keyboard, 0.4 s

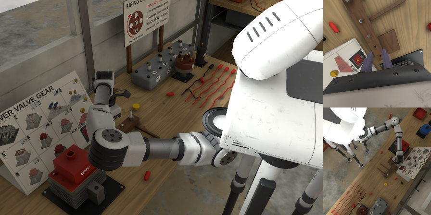R -169 835 861, 0 100 -1, 69 0 -72, 26. Base. Camera 957, 3 64 76, 100 -5 0

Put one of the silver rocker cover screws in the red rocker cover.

> d15 f40 w34 q10
